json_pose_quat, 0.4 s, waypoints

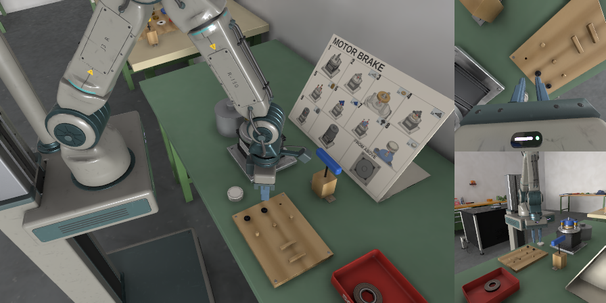R 441 -177 72, -1 0 -100, -42 -91 0, 21. Base. Camera 247 -672 737, 15 70 -70, 95 -29 -8
{"arm": {"position": [0.441, -0.177, 0.072], "rotation": [0.000, -0.976, 0.216, 0.004], "gripper": 0.021}, "base": [0.000, 0.000, 0.000]}

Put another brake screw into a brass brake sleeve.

{"arm": {"position": [0.431, -0.195, 0.036], "rotation": [0.001, -0.997, -0.081, 0.001]}}
